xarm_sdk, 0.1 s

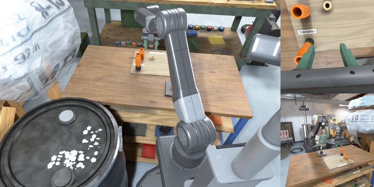R 709 85 1007, -1 -1 -100, -23 -97 1, 54. Base. Camera -325 259 1725, 67 -7 -74, -10 -99 0
arm.set_servo_cartesian([709.0, 85.5, 1006.5, 179.6, 0.3, -13.2])
arm.set_gripper_position(420)
base.move(0.0, 0.0, 0.0)

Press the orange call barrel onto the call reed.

arm.set_servo_cartesian([753.6, 110.3, 993.5, 179.8, 0.0, -13.2])
base.move(0.1, 0.0, 0.0)
